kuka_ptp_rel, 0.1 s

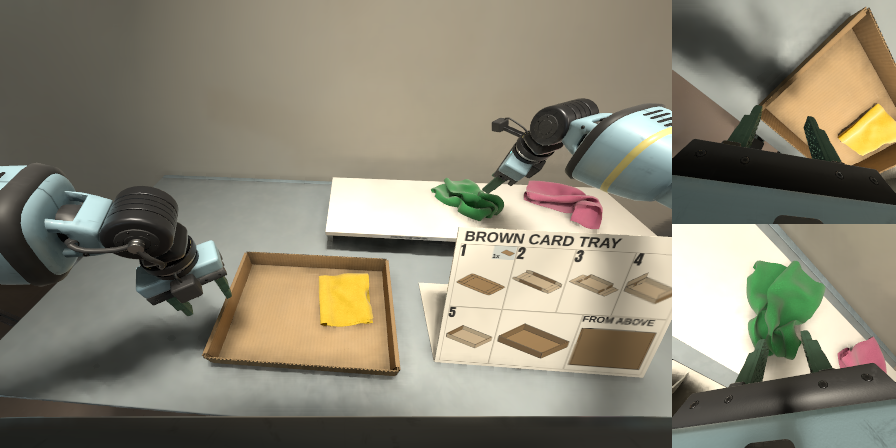R joints 109 46 -89 62 82 -68 -33, 686 -419 200, 40 -1 -92, 70 -64 31, 47. L joints 129 56 -118 129 -90 74 -79, 376 243 152, 0 0 -100, 50 -87 0, 60. Torso joints 457. Base. Head 0 46. Camera 164 0 574, 70 0 -72, 0 -100 0

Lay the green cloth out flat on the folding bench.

R: PTP_REL {A1 -0.45, A2 -0.58, A3 0.20, A4 -1.66, A5 0.26, A6 0.58, A7 -4.03}
L: PTP_REL {A1 0.06, A2 0.02, A3 0.04, A4 -0.03, A5 0.06, A6 0.04, A7 -0.06}
